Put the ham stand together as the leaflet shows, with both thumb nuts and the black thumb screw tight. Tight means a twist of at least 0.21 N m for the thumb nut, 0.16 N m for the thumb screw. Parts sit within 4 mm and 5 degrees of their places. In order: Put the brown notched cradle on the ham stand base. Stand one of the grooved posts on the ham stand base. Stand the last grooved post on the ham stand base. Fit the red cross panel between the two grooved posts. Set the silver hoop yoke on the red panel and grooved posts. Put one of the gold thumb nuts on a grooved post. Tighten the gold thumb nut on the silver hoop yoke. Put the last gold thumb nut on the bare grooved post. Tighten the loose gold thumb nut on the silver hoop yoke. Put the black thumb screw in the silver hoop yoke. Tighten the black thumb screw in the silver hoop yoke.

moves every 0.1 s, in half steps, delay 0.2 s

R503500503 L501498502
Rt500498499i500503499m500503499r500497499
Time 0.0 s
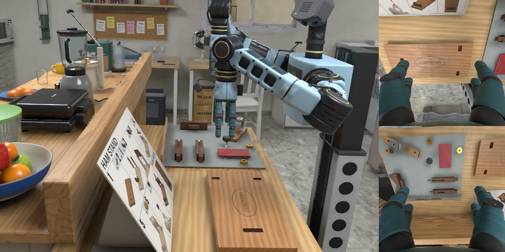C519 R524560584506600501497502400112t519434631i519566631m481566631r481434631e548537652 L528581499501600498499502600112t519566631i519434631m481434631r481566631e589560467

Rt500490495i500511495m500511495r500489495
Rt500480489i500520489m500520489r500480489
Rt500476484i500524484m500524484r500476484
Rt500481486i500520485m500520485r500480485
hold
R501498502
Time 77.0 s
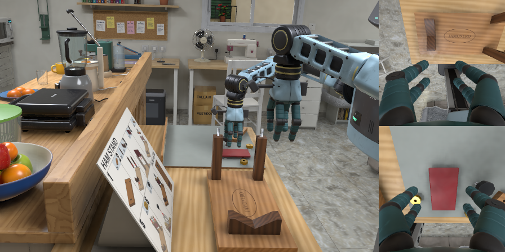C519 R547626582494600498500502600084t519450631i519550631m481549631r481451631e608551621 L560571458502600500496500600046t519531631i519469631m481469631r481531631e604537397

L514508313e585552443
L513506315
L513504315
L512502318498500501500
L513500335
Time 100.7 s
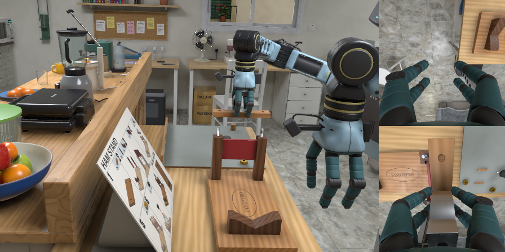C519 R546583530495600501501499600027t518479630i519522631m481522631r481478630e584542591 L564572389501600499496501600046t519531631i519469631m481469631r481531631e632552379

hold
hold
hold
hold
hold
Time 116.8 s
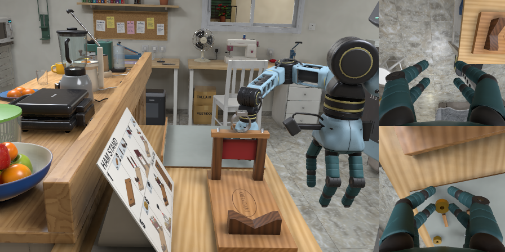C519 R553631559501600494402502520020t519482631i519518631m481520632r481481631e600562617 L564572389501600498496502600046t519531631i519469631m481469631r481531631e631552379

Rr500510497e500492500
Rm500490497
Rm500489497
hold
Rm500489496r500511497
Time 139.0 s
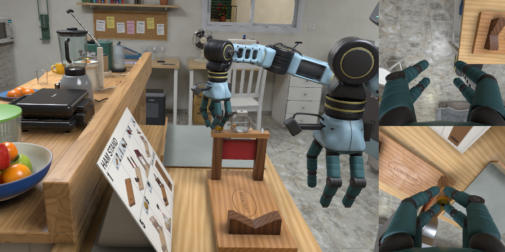C519 R523589520496600496453502588006t519489631i519511631m481511631r481490631e578543568 L564572389501600499496501600046t519531631i519469631m481469631r481531631e632552379

R507508527499660502500r500498501
R512508524500660500500
R514506523500652500500
R512500516500612500500m500502501
R507492510502558501500
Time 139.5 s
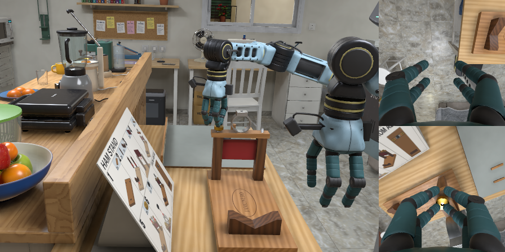C519 R525589522494600501554502584006t519489631i519511631m481510631r481489631e579541573 L564572389501600499496502600046t519531631i519469631m481469631r481531631e631552379

R500490500502482501500m500503501
R493492494502418501500
R491494487500376500500m500501500r500501500
R492496483500356500500
R495498480500348500500m500499500
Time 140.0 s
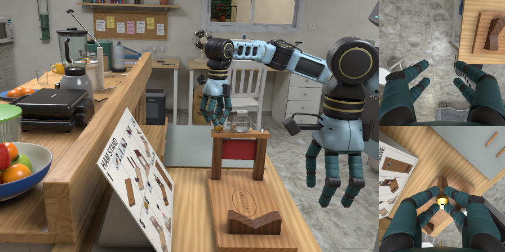C519 R525588522494600504576502565006t519489631i519511631m481512631r481488631e580540574 L563572389501600499496502600046t519531631i519469631m481469631r481531631e632552379

R500500479500344500500
R506502479502344501500
R510502480500342500500
R516500482499344502500
R516498486500352500500e499500496
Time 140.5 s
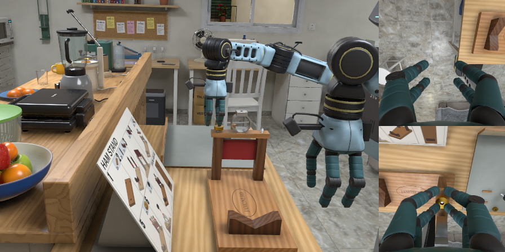C519 R523588521494600498485501599006t519489631i519511631m481511631r481489631e578543569 L564572389501600498496502600046t519531631i519469631m481469631r481531631e632552379

R515498492500390500500e501498498
hold
hold
hold
hold
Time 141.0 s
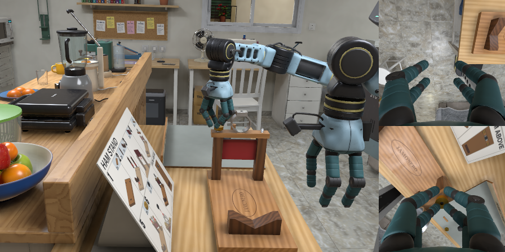C519 R523588518498600495414501552006t519489631i519511631m481511631r481489631e578543568 L564572389501600498496502600046t519531631i519469631m481469631r481531631e632552379

hold
R502508501
R502514501500508500500
R496514505500546500500
R490510512499592502500
R489510518498630501500
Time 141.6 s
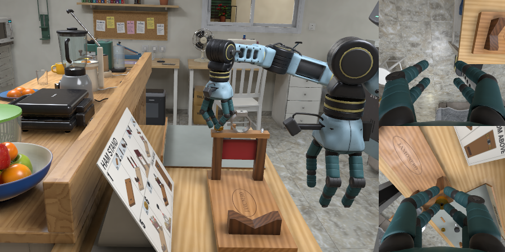C519 R522589518498600494413501549006t519489631i519511631m481511631r481489631e578543568 L564572389501600499496502600046t519531631i519469631m481469631r481531631e632552379

R488510521498648501500
R490508526498654499500r500499500
R496508528498656499500
R503508528500658500500
R509508526500658500500
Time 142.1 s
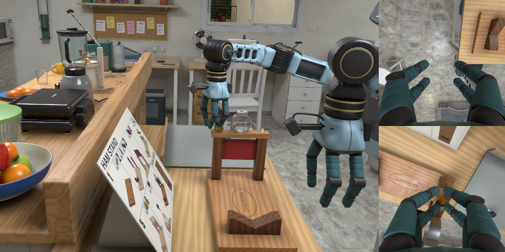C519 R523589521494600497472501596006t519489631i519511631m481511631r481489631e578543568 L564572389501600499496502600046t519531631i519469631m481469631r481531631e632552379

R514508523500658500500e507488527
R517506519500650500500e509484526
R515500515500612500500
R510492509500558500500
R500490500500482500500m500501501
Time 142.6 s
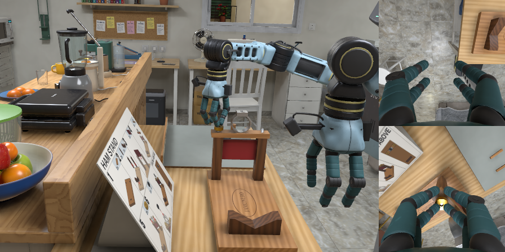C519 R525589522495600503570502572006t519489631i519511631m481510631r481488631e579541573 L564572389501600499496502600046t519531631i519469631m481469631r481531631e632552379

R493492494502418501500
R491494487502374501500
R490498483500354500500
R493498479500348500500m500500499
R500502479499344502500
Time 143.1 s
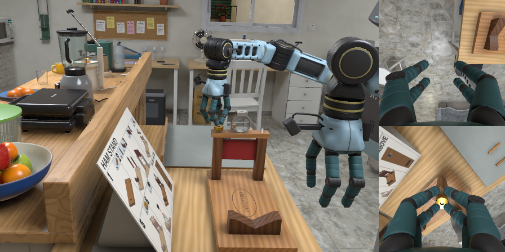C519 R525588522494600503563501578006t519489631i519511631m481511632r481488631e579540573 L564572389501600498496502600046t519531631i519469631m481469631r481531631e632552379

R506500479499344502500
R510500478499344502500
R514498481500344500500
R517500484500352500500
R513506489500390500500
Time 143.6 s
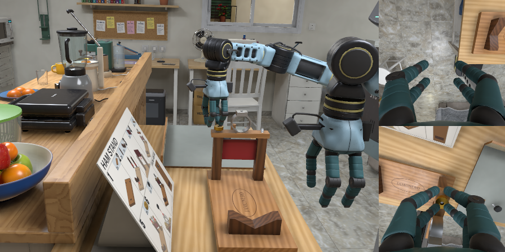C519 R523588520495600497464501593006t519489631i519511631m481511631r481488631e578543568 L564572389501600498496502600046t519531631i519469631m481469631r481531631e632552379

R509514496500444500500
R499514504500520500500
R492510512500584500500
R489508518498628499500
R488508521498648499500m500500501e501494502
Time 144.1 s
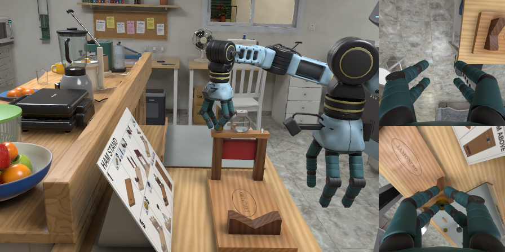C519 R523589518498600494416501554006t519489631i519511631m481511631r481489631e578544568 L564572389501600499496502600046t519531631i519469631m481469631r481531631e632552379

R491508524498656501500
R497508526499658502500r500499501
R503508528500658500500
R507508527500658500500
R511508526500660500500
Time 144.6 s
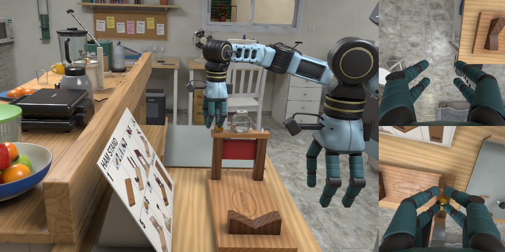C519 R523589521494600498493502600006t519489631i519511631m481510630r481489630e578543569 L564572389501600499496502600046t519531631i519469631m481469631r481531631e632552379

R514508523500652500500r500500501
R514500516500612500500m500502502
R508492509500558500500
R500492500502482501500r500500501
R494492492502418501500
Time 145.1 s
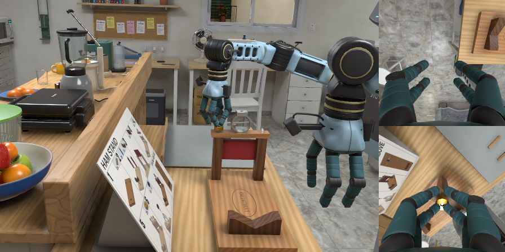C519 R526589523495600503580502560006t519489631i519511631m481510631r481489631e580541575 L564572389501600499496501600046t519531631i519469631m481469631r481531631e632552379

R493494488502376501500m500500499
R495498482500356500500r500500499
R495498480500348500500
R500498479500344500500
R504498478500344500500
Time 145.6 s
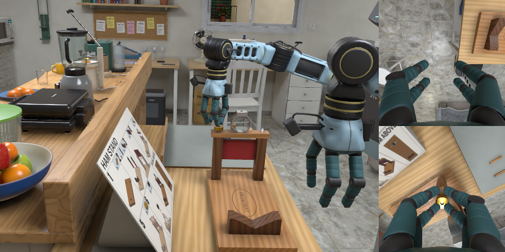C519 R524588522494600502546501589006t519489631i519511631m481511632r481489632e579542572 L564572389501600499496502600046t519531631i519469631m481469631r481531631e632552379

R508500479499344502500
R513500483499344502500
R516500486500350500500e501500496
R515500492500390500500
R509498496500436500500
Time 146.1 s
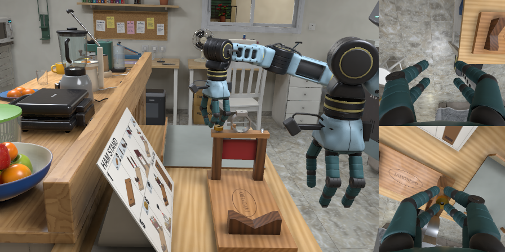C519 R522588520495600496445501584006t519489631i519511631m481511631r481489631e578543568 L564572389501600499496502600046t519531631i519469631m481469631r481531631e632552379

R506498500
hold
hold
hold
R502508501
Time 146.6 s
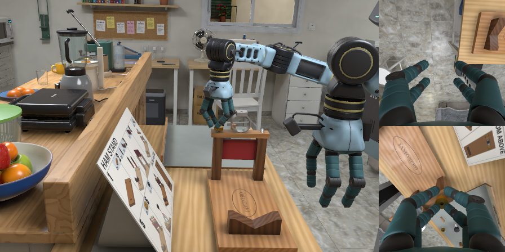C519 R522588518498600494412501548006t519489631i519511631m481511631r481489631e578543568 L564572389501600499496502600046t519531631i519469631m481469631r481531631e632552379

R501514502500508500500
R496516505500548500500
R490510512500594500500
R489508518498630499500
R489508524498648499500r500500501
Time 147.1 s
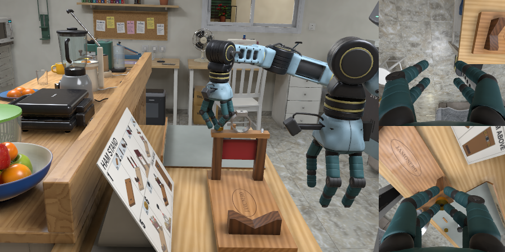C519 R522589518497600495419501558006t519489631i519511631m481511631r481489631e578543568 L564572389501600499496502600046t519531631i519469631m481469631r481531631e632552379

R492508527498654501500
R499508527500656500500m500500501
R503508526500658500500r500499501
R509508526500658500500
R514508525500658500500
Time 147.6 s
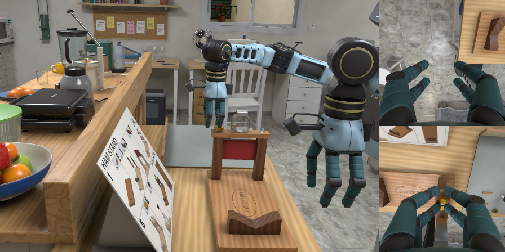C519 R523589522494600499504502600006t519489631i519511631m481511631r481490631e578543569 L564572389501600499496501600046t519531631i519469631m481469631r481531631e632552379

R517506521500650500500m500500501e509486526
R515500515500610500500r500499501e508486517
R508492509500558500500
R500492500502482501500
R491492493502418501500
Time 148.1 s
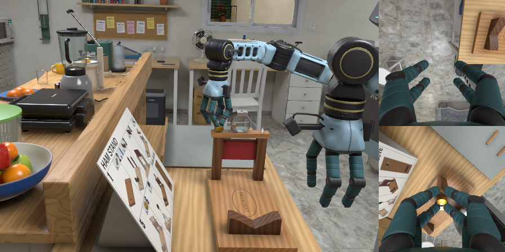C519 R526589523495600504583502556006t519489631i519511631m481510631r481489631e580541575 L564572389501600499496501600046t519531631i519469631m481469631r481531631e631552379

R491494487502374501500
R493498481500354500500r500501499
R497500480500346500500m500500499
R500500479500344500500
R505498481499344502500
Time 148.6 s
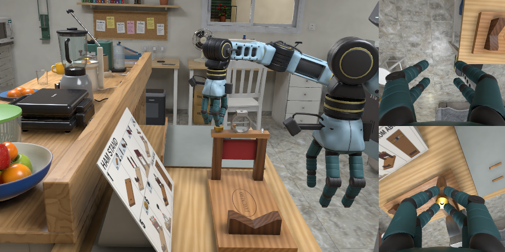C519 R524588522494600501537501593006t519489631i519511631m481511632r481489631e579541571 L564572389501600498496502600046t519531631i519469631m481469631r481531631e632552379

R510498480499344502500
R516498482500344500500
R517500484500352500500
R513508489500390500500
R508516494500444500500
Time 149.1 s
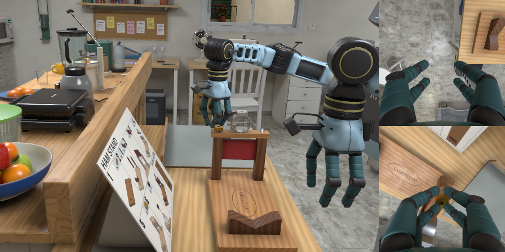C519 R523588520496600495437501577006t519489631i519511631m481511631r481489631e578543568 L564572389501600498496502600046t519531631i519469631m481469631r481531631e632552379

R499516504500520500500
R493510510498584499500
R489508518498628499500r500499501e500494500
R490508522498648499500m500500501e501492504
R492508527500656500500
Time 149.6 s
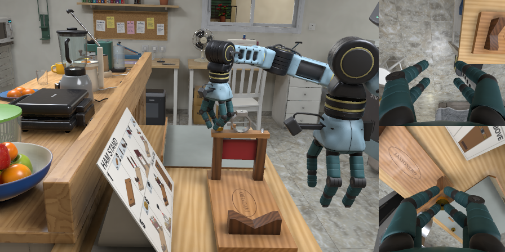C519 R523589519497600495429501570006t519489631i519511631m481511630r481490630e578544568 L564572389501600499496501600046t519531631i519469631m481469631r481531631e631552379

R496508528500658500500r500498501
R503508528499660502500
R507508525499660502500r500498501
R514508525500660500500
R517506521500652500500
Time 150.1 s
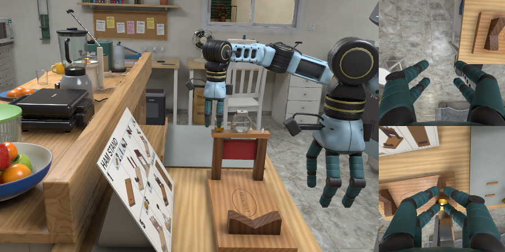C519 R524589522494600500525502597006t519489631i519511631m481510631r481489631e579542570 L564572389501600499496501600046t519531631i519469631m481469631r481531631e632552379

R515500515500612500500
R508492509500558500500m500502502
R500490500500482500500r500499501
R493492494502418501500
R491494487502374501500m500500499r500501500
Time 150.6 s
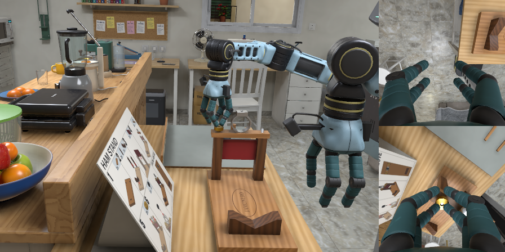C519 R526589522495600504585502553006t519489631i519511631m481511632r481488631e580541575 L563572389501600499496502600046t519531631i519469631m481469631r481531631e632552379

R491498481502354501500
R494498477500348500500
R498500477500344500500
R504500478500344500500
R510500480499344502500
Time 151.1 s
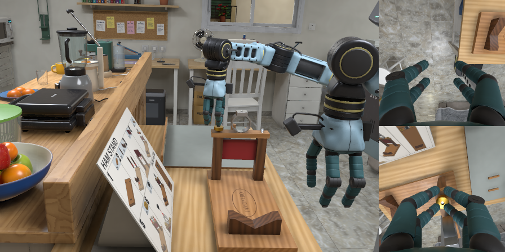C519 R524588521494600500516501599006t519489631i519511631m481511631r481489632e579542570 L564572389501600498496502600046t519531631i519469631m481469631r481531631e632552379

R516500482499344502500
R517500484500352500500
R513500491500390500500
hold
hold
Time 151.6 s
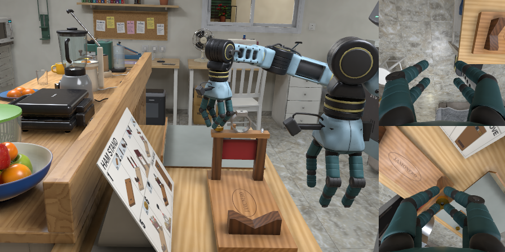C519 R522588518497600495423501564006t519489631i519511631m481511631r481489632e578544568 L564572389501600498496502600046t519531631i519469631m481469631r481531631e632552379

hold
hold
hold
R504508501500500500500
R503514503500508500500
R498514508500546500500e501498498
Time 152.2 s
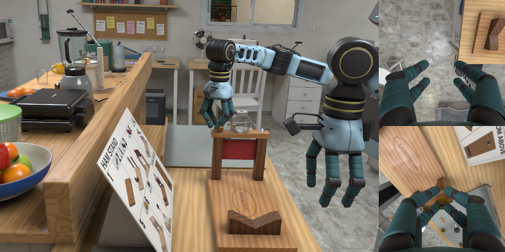C519 R522588518498600494413501548006t519489631i519511631m481511631r481489632e578544568 L564572389501600499496502600046t519531631i519469631m481469631r481531631e632552379

R492508514500592500500
R488508520500630500500
R487508523499648502500
R491508524499654502500r500498501
R496508528499656502500
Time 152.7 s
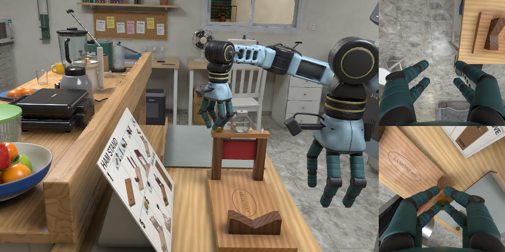C519 R523589519496600495436501577006t519489631i519511631m481511631r481490631e578544568 L564572389501600499496501600046t519531631i519469631m481469631r481531631e632552379

R503508528499658502500m500501501r500497501
R507508527500658500500
R512508524500658500500
R514508523500650500500m500502502
R514500516500612500500r500497502
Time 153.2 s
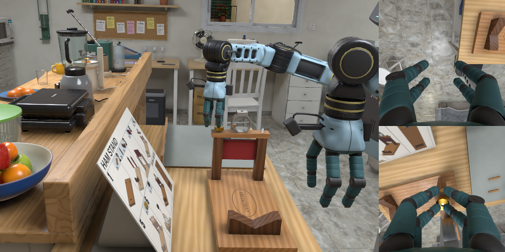C519 R524589522494600501535502594006t519489631i519511631m481510630r481490630e579543571 L564572389501600499496501600046t519531631i519469631m481469631r481531631e632552379

R510492509500558500500
R500490500500482500500m500503502
R494490492502418501500m500503501
R492494485502374501500m500501500r500501500
R493496481500354500500m500500499r500502499
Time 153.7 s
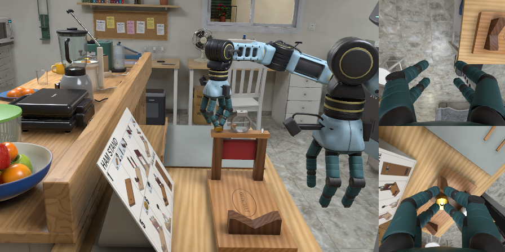C519 R526589523495600504583502555006t519489631i519511631m481511632r481487632e579541575 L563572389501600499496502600046t519531631i519469631m481469631r481531631e632552379

R495498480500348500500m500499499
R500500479499344502500e497504474
R504500480499344502500e498502479
R508500479499344502500
R514498481500344500500
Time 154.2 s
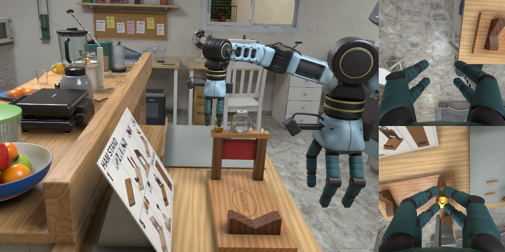C519 R523588521494600499506501600006t519489631i519511631m481511631r481489631e578543569 L564572389501600498496502600046t519531631i519469631m481469631r481531631e632552379

R517500484500350500500
R515506490500390500500
R509512496500444500500
R499514504500520500500
R492510512498584499500
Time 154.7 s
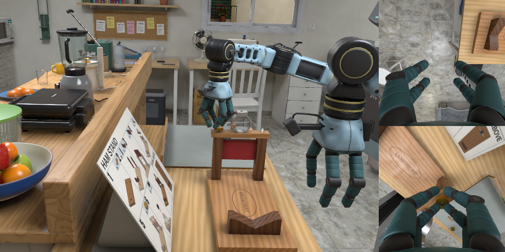C519 R522588518497600495419501558006t519489631i519511631m481511631r481489631e578544568 L564572389501600499496502600046t519531631i519469631m481469631r481531631e632552379

R489508518498628499500
R488508521498648499500
R491508524500656500500
R497508526500658500500
R503508528499658502500
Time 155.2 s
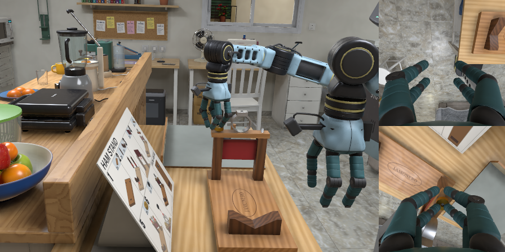C519 R523589520495600496453502588006t519489631i519511631m481511631r481489631e578544568 L564572389501600499496501600046t519531631i519469631m481469631r481531631e631552379

R507508527499658502500r500499501e505490526
R512508524500660500500e507486527
R515506521500652500500m500500501
R515500515500612500500
R510494509500558500500
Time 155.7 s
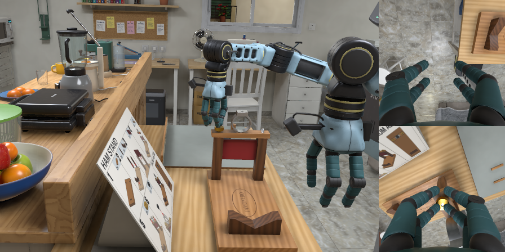C519 R525589522494600501554502584006t519489631i519511631m481511631r481489631e579542572 L564572389501600499496501600046t519531631i519469631m481469631r481531631e631552379

R500492500500482500500
R492494491502418501500
R491494487502376501500
R492498483502356501500
R495498480500348500500
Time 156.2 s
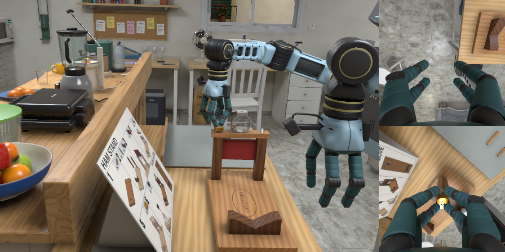C519 R525589522494600503576502566006t519489631i519511631m481511632r481488632e579541574 L563572389501600498496502600046t519531631i519469631m481469631r481531631e632552379

R500498479500344500500r500501499
R506498479500344500500
R510498480500344500500
R516498482499344502500
R517498484500350500500
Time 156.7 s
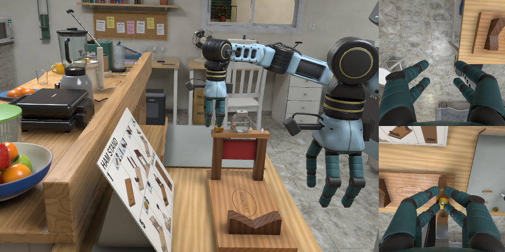C519 R523588521494600498484501599006t519489631i519511631m481511632r481489631e578543568 L564572389501600498496502600046t519531631i519469631m481469631r481531631e632552379

R515500490500390500500
R509500496500436500500
hold
hold
hold
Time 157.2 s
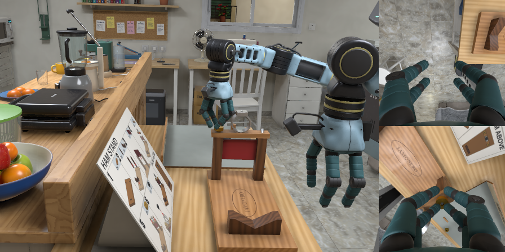C519 R522588518498600494414501552006t519489631i519511631m481511632r481489631e578544568 L564572389501600499496502600046t519531631i519469631m481469631r481531631e632552379

hold
R503508503
R503514503500508500500
R498514508500548500500
R490508512498594499500
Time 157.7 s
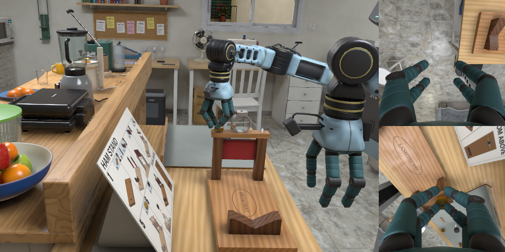C519 R522589518498600494412501548006t519489631i519511631m481511632r481489631e578544568 L564572389501600499496502600046t519531631i519469631m481469631r481531631e632552379

R489508518498630499500m500501500
R490508522498648499500
R492508527500654500500r500499501e504494509
R496508528500656500500m500502501e504492516
R503508528499658502500e505490520
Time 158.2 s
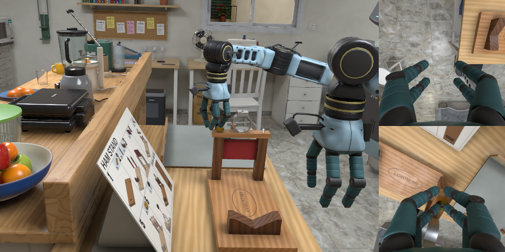C519 R523589520495600496463502593006t519489631i519511631m481510630r481490630e578544568 L564572389501600499496502600046t519531631i519469631m481469631r481531631e632552379

R507508527499658502500
R512508524500658500500m500502502r500497502
R516506523500650500500
R515500515500612500500r500496502
R510492509500558500500m500503502
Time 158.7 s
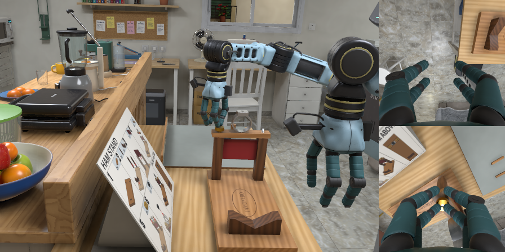C519 R525589522494600502562502578006t519489631i519511631m481510630r481491630e579542572 L564572389501600499496501600046t519531631i519469631m481469631r481531631e631552379

R501490498500482500500
R492490491502418501500m500503501r500497501
R490494485502374501500m500500499r500500499
R493498481502354501500r500501499
R495500480500346500500r500502499
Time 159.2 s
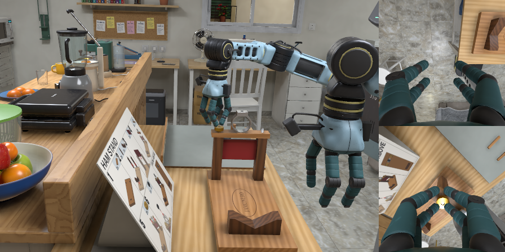C519 R525588522494600503570502571006t519489631i519511631m481512632r481487632e580541574 L563572389501600498496502600046t519531631i519469631m481469631r481531631e631552379

R500500479500344500500
R506500479500344500500
R510500480500344500500
R516498482499344502500
R519500485500352500500
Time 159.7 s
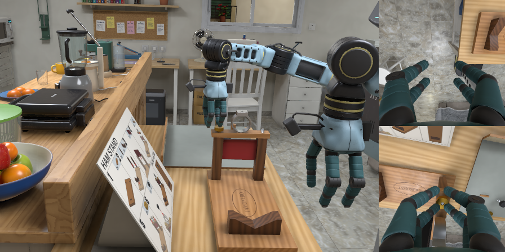C519 R523588520495600497474501597006t519489631i519511631m481511631r481489631e578543568 L564572389501600498496502600046t519531631i519469631m481469631r481531631e631552379

R515508492500390500500
R509516498500444500500
R500514506498520499500e500500500
R492510512498584499500e501496498
R489508518498628499500m500499500
